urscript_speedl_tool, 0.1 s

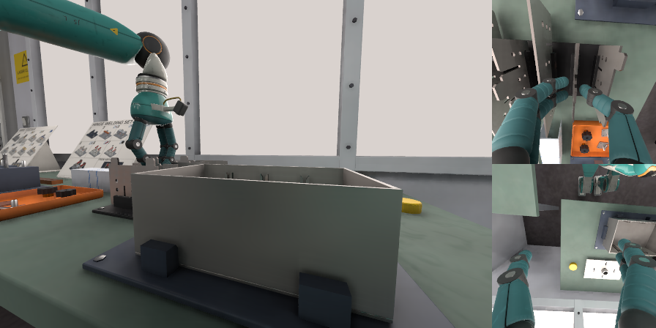R 254 -177 86, 0 100 0, -98 0 19, 126, tips 0 -75 146, 12 74 147, -12 74 147. L -204 27 365, -1 100 -1, -31 -1 -95, 16, tips 0 17 145, 12 -16 147, -12 -16 147. Base. Head 11 4. Camera 117, 0 8 100, 100 0 0

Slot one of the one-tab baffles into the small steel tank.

speedl(in_tool([0.000, 0.000, 0.000, 0.00, 0.00, 0.00]), a=5) # right
rq_move(0) # right
set_thumb([0.000, 0.000, 0.000]) # right
set_index([0.000, 0.000, 0.000]) # right
set_middle([0.000, 0.000, 0.000]) # right
speedl(in_tool([0.000, 0.000, 0.000, 0.00, 0.00, 0.00]), a=5) # left
rq_move(226) # left
set_thumb([0.000, -0.025, 0.000]) # left
set_index([0.000, 0.028, 0.004]) # left
set_middle([0.000, 0.028, 0.005]) # left
set_base([0.000, 0.000, 0.00])
set_head([0.00, 0.00])
